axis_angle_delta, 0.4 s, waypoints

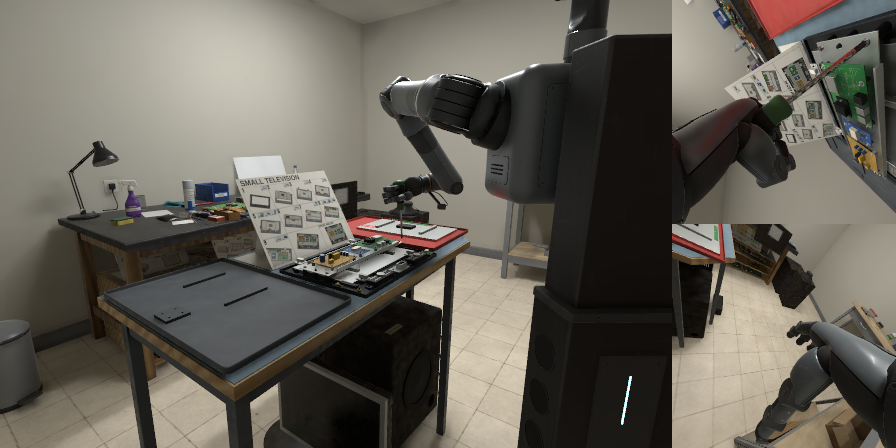R 469 -515 183, 0 0 -100, 98 21 0, 96, tips 17 -26 116, 31 121 114, 6 122 115, -20 122 111. L 497 308 184, -67 72 -16, -74 -65 17, 0, tips 23 -36 94, 25 -44 67, 6 -41 66, -13 -38 60. Base. Camera -684 453 370, 98 2 -22, 1 -100 -1

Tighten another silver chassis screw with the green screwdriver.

right position: 0.0 0.0 0.0; thumb: 0.0 -0.3 -0.2; index: 0.0 0.0 0.1; middle: 0.0 0.0 0.0; ring: 0.0 0.0 0.0
left position: 0.0 0.1 -0.1; rotation: -0.75 -0.50 -0.44 0.1; thumb: 0.0 0.0 0.0; index: 0.0 -0.1 -0.3; middle: 0.0 0.3 -0.6; ring: 0.0 0.2 -0.4
base: 0.0 0.0 0.0
